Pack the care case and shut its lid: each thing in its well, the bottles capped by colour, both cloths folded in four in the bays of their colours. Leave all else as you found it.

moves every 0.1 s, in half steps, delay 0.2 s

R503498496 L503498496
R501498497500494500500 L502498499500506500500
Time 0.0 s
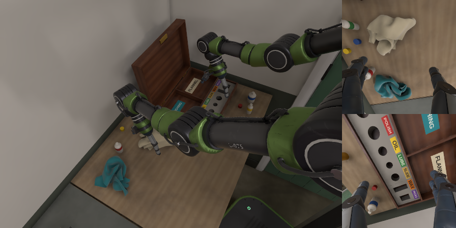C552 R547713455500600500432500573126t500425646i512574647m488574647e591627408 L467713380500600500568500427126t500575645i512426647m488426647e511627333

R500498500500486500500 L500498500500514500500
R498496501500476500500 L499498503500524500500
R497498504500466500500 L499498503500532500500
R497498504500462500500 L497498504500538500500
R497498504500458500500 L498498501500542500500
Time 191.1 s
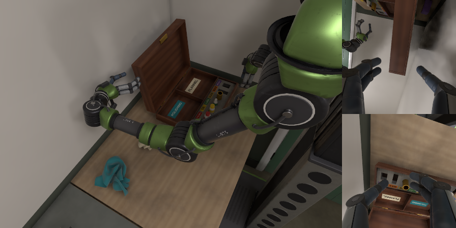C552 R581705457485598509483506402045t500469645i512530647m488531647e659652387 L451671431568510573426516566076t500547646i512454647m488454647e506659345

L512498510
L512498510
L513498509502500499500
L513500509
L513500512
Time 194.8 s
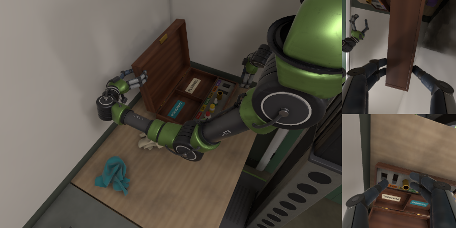C552 R581705457485598509483506402045t500469645i512530647m488531647e659652387 L460672440567506574426516566049t500535645i512469647m488469647e512661347

hold
Lt500488498m500508498
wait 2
L508496494504500503500
L515494490505500506500
L529492481508502512500
L541490475511502517500
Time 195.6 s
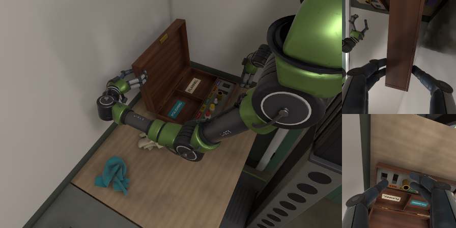C552 R581705457485598509483506402045t500469645i512530647m488531647e659652387 L461672440567506574426515566046t500533645i512470646m488470647e512662347

L548490471513502521500
L548490471513500521500
L548494471513500521500
L547496472513502521500
L547498472513502521500
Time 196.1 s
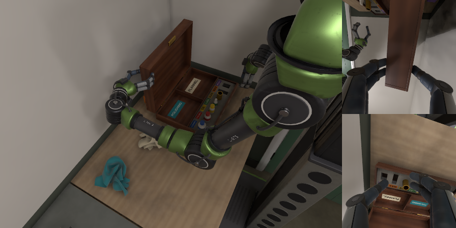C552 R581705457485598509483506402045t500469645i512530647m488531647e659652387 L468671436566509575425501566046t500533645i512470646m488470647e521667342

L548500471513502521500
L548502471513502522500
L548504471513502522500
L548506471513502521500
L547508472513500521500
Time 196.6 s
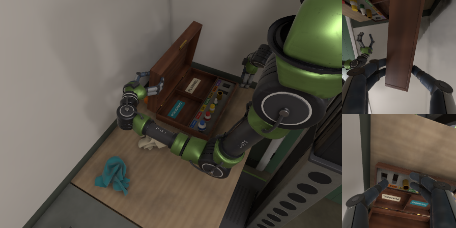C552 R581705457485598509483506402045t500469645i512530647m488531647e659652387 L478671430564513575426483566046t500533645i512469646m488470647e532671336

L547510472513500521500
L547512472513502521500
L543512474512502519500
L535510476511502517500
L525508483508502512500
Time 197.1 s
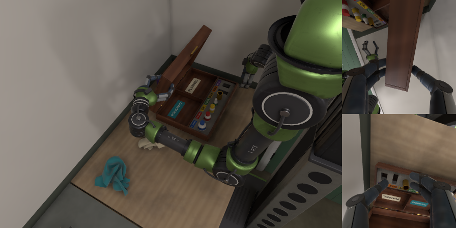C552 R581705457485598509483506402045t500469645i512530647m488531647e659652387 L488673424562516577430466563046t500533645i512469647m488470647e542673330

L518506487506502508500
L511502490503502505500
hold
hold
hold
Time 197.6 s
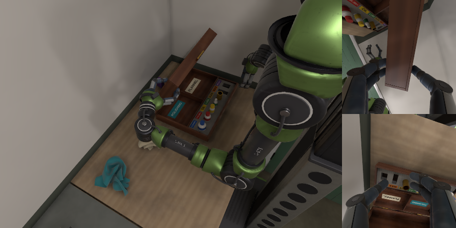C552 R581705457485598509483506402045t500469645i512530647m488531647e659652387 L494675421561517578434456561046t500533645i512469647m488470647e548674327

L505500493502500504500
L513504489504500507500
L523510484508502512500
L533516477510502515500
R501498497 L538520474512502519500
L540522473513500521500
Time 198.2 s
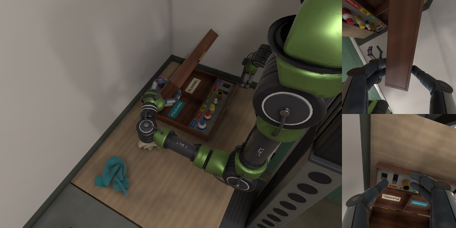C552 R581705457485598509483506402045t500469645i512530647m488531647e659652387 L496676420560518578436452560046t500533645i512469647m488470647e550674326

L540524473513500521500
L540526473513502521500
L538528474513502521500
L536530473513502521500
L534532474511500521500
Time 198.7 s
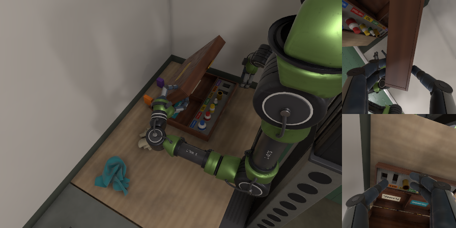C552 R581705457485598509483506402045t500469645i512530647m488531647e659652388 L504681415557520580444438555046t500532645i512469647m488470647e559674322

L534534474511502521500
L533536477513502521500
L531536478513502522500
L530538479513500521500
L530540479511500521500
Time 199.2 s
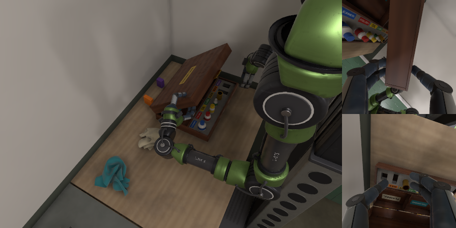C552 R582705457485598509483506402045t500469645i512530647m488531647e659652388 L512689410554521581455426549046t500532645i512469647m488470647e565673319

L528542479511502521500
L526542480511502521500
L524542481513502521500
L524544481513502521500
L522546482513502521500
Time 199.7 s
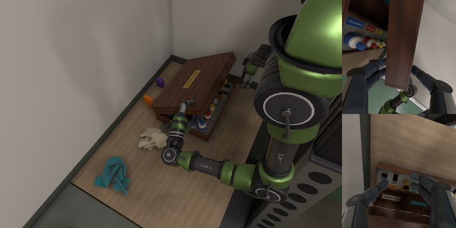C552 R582705457485598509483506402045t500469645i512530647m488531647e659652388 L518698407550522584468415542046t500532645i512469647m488470647e569672317

L521546483511502521500
L520546486511500521500
L518546487511500521500
L514544488510502520500
L511538490509502518500t500490498i500510498m500509498
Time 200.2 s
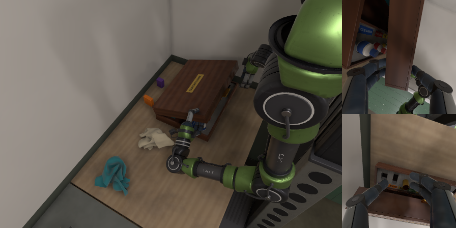C552 R582705457485598509483506402045t500469645i512530647m488531647e659652388 L523708404547522586481408534046t500532645i512469647m488470647e569672317

L507530492507502514500
L505520493
L502512495503502505500
L500504496
hold
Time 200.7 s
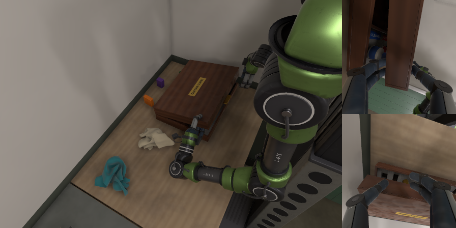C552 R582705457485598509483506402045t500469645i512530647m488531647e659652387 L526715403544521587492404527046t500532645i512469647m488470647e567673318

L498498496498500501500
hold
hold
R497486499500494496500
R491472500499488494500
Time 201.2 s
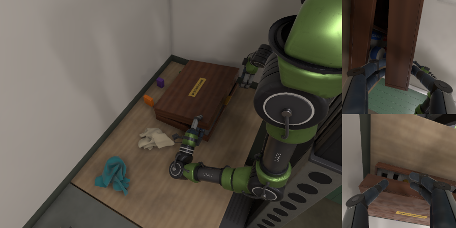C552 R582705457485598509483506402045t500469645i512530647m488531647e659652388 L526716402544521587494404527046t500532645i512469647m488470647e567673318

R479460502497482490500
R464458504497478490500
R443464511498478492500
R426476517499482494500
R412486521501486497500
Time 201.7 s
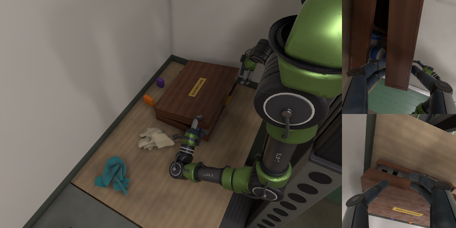C552 R579699457489599506492506400045t500469645i512530647m488531647e656656391 L526716402544521587494404527046t500532645i512469647m488470647e567673318

R404494523502488499500
R402496522502488499500
R402498522500490500500
R401500521
R400502519501500502500
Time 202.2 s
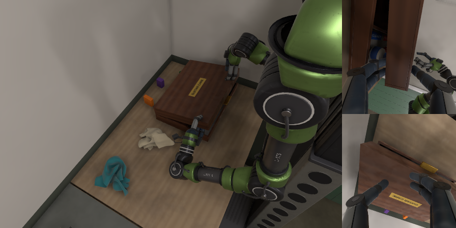C552 R560696462491599506504506400045t500469645i512530647m488531647e640667405 L526716402544522587494404527046t500532645i512469647m488470647e567673318

R400504519501506502500
R401506516501508502500
R399508517499510503500
R400508519499510503500
R400510519500510504500
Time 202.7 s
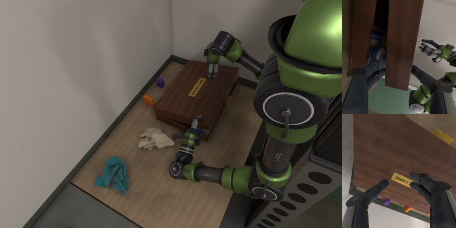C552 R541697466491599506504506400045t500469645i512530647m488531647e619673416 L526716402544522587494404527046t500532645i512469647m488470647e567673318

R400510519500512504500
R402510518500512504500
R402508518501510502500
R402508518501510502500
R402508518501510502500
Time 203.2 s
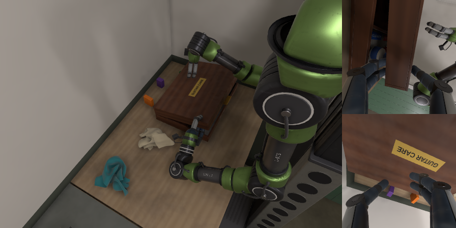C552 R516700471489599506495506400045t500469645i512530647m488531647e598673424 L526716402544521587493404527046t500532645i512469647m488470647e567673318

R408506517500510504500
R419506513500508504500
R436504512500506504500
R454502507501504502500
R475500504
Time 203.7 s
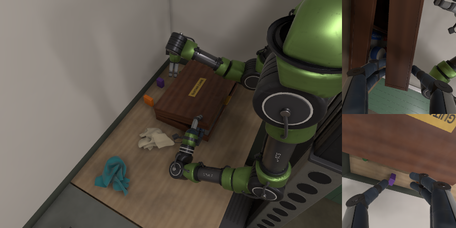C552 R495702476489599507488505401045t500469645i512530647m488531647e579669429 L526716402544521587493404527046t500532645i512469647m488470647e567673318

R489498501500502500500
R499500498
hold
hold
hold
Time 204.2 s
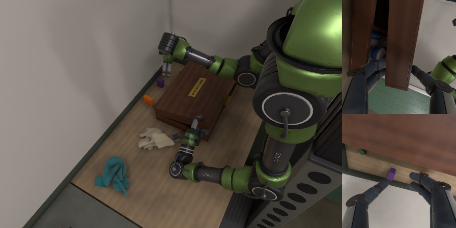C552 R489703477488599507485505401045t500469645i512530647m488531647e574667431 L526716402544521587493404527046t500532645i512469647m488470647e567673318

hold
R503498496
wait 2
Li500511497
hold
R502498499
hold
R499500503501506502500 L500500496
R495506507499514503500 L500502496501502502500
R488510513499522503500
R486514516497526504500 L500502496
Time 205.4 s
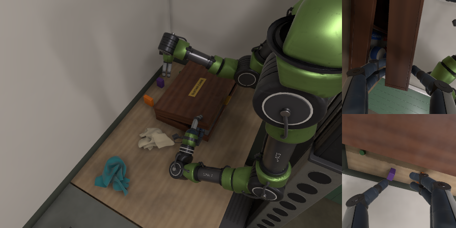C552 R489703477488599507485505401045t500469645i512530647m488531647e574667431 L526716402544521587493404527046t500532645i512469646m488470647e567673318

R483514520499528503500 L500504496499500503500
R486516521499530503500
R484514521499530503500 L502504495500500504500
R483516520497530504500
R483516520497530504500 L500504496
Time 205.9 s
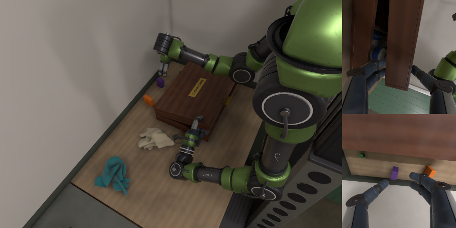C552 R486706480487599508468504405045t500469645i512530647m488531647e568664433 L526717402544521587495404526046t500532645i512469646m488470647e567673318

R483518520497530504500 L500502496501502502500
R485524519499526503500 L500502496
R485532519499522503500 L502502495501500502500
R486540516498516501500 L502504495499500503500
R488544513498510501500 L502504495500500504500
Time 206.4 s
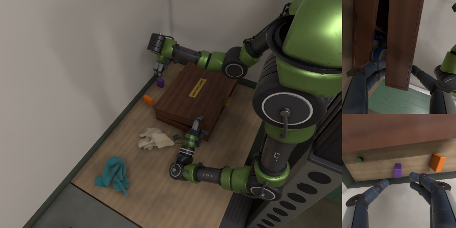C552 R482710485487599509448501415045t500469645i512530647m488531647e561660437 L526718402544521587496403525046t500532645i512469646m488470647e566673319

R491538509 L500504496
R496532506 L500504496
hold
R500508500
hold
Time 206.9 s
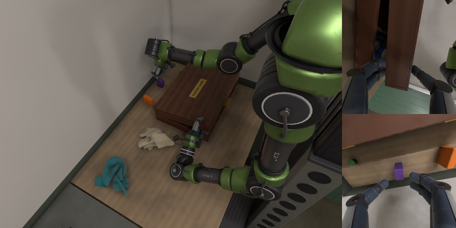C552 R479719489487599509440500420045t500469645i512530647m488531647e557656440 L527719402543521588498403525046t500532645i512469646m488470647e566673319

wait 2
R502498499m500499500
R502502499t500504499i500497499m500496499
R500506500500502500500t500500501i500499500m500499500
R498510501t500505499i500496499m500496499
R498510501t500499501i500500501m500500501
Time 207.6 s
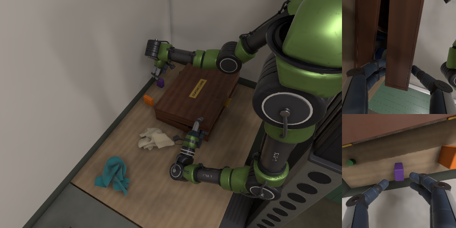C552 R479721489487599509440500420043t500470645i512530646m488530647e556656440 L527719402543521588498403525046t500532645i512469646m488470647e566673319

R500512500
R500512500500502500500
R500512500t500499500m500501500
R498512501
R498512501
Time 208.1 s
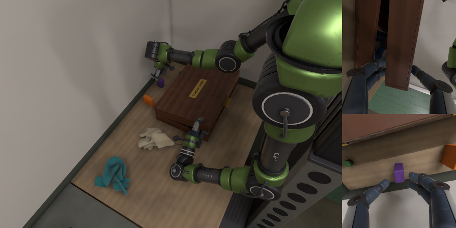C552 R479724489488599509439500421042t500470646i512529647m488529647e555655440 L527719402543521588498403525046t500532645i512469646m488470647e566673319

R498512501503502501500
R500512500
R499512498
R500510500500500500500
R500512500
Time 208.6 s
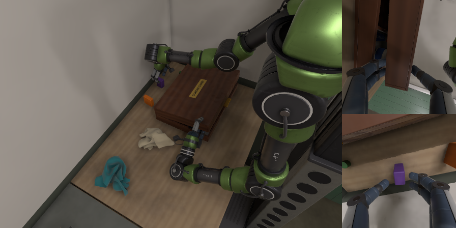C552 R478726490488599510438500421042t500470646i512529647m488529647e553654441 L527719402543521588498403525046t500532645i512469646m488470647e566673319

R500512500
R499512498
R499510498
R501512497
R502512499
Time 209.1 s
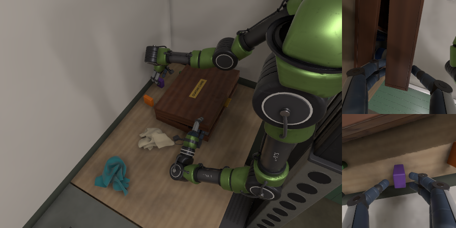C552 R478730490488599510438500422042t500470646i512529647m488529647e552652441 L527719402543521588498403525046t500532645i512469646m488470647e566673319

R502510499
hold
hold
hold
Rt500503500i500497500m500497500
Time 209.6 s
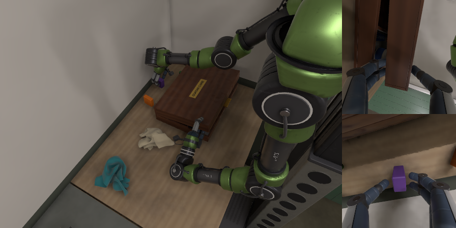C552 R477732490488599510438500421042t500470646i512529647m488529647e551651442 L527719402543521588498403525046t500532645i512469646m488470647e566673319

Rt500505500i500494500m500494500
Rt500505500
Rt500505500i500494500m500494500
Rt500505500i500494500m500494500
Rt500505500i500494500m500494500
Rt500505500i500494500m500494500
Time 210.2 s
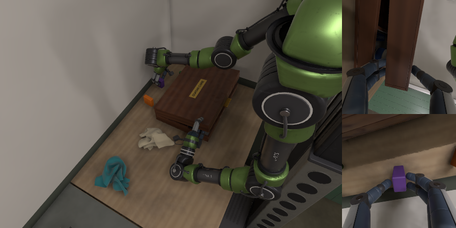C552 R477732490488599510438500421029t500476645i512522647m488523647e551651442 L527719402543521588498403525046t500532645i512469646m488470647e566673319

Rt500501500i500497500m500494500
Rt500505498i500496498m500496498
Rt500511496i500492497m500492497
Rt500517493i500488495m500489495
Rt500515494
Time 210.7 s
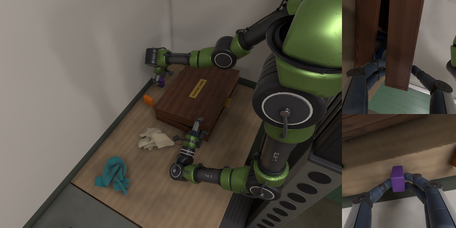C552 R477732490488599510438500421023t500478646i512518647m488518647e551651442 L527719402543521588498403525046t500532645i512469646m488470647e566673319

Rt500515495m500488496
Rt500514495i500488496
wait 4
R503478496
R504454496
R506426495
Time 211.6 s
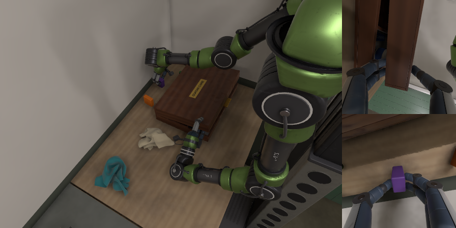C552 R477732490488599510438500421021t500480645i512518647m488518647e551651442 L527719402543521588498403525046t500532645i512469646m488470647e566673319

R508408494
R508398494
R513398494
R529412490500494500500
R548432485501486497500
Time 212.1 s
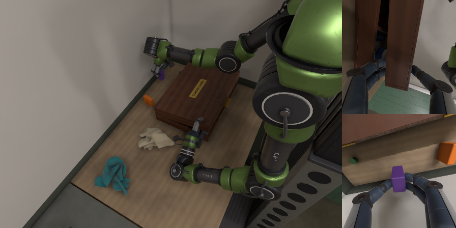C552 R478717490487599510438500421021t500480645i512518647m488518647e555655440 L527719402543521588498403525046t500532645i512469646m488470647e566673319

R573454477501478497500
R589470473500472496500
R601480470500470496500
R604484471502468495500
R604484471503468496500
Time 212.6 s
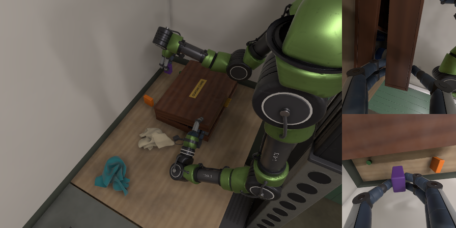C552 R491703486487599509449501414021t500480645i512518647m488518647e567663436 L527719402543521588498403525046t500532645i512469646m488470647e566673319

R602482471503468496500 Lm500510497
R602482471502470495500
R602482471502470495500
R602484471500470496500
R604486471501472497500
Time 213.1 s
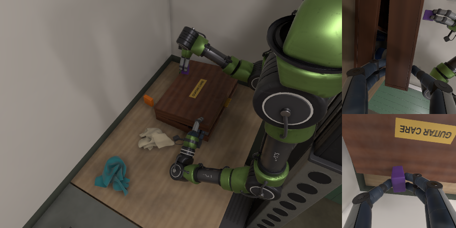C552 R514699480488599507471504404021t500480645i512518647m488518647e589672428 L527719402543521588498403525046t500532645i512469646m488470647e565673319

R605488468501478497500
R604492466500484496500
R603494464500488496500
R603496464500490496500
R601498465501492497500
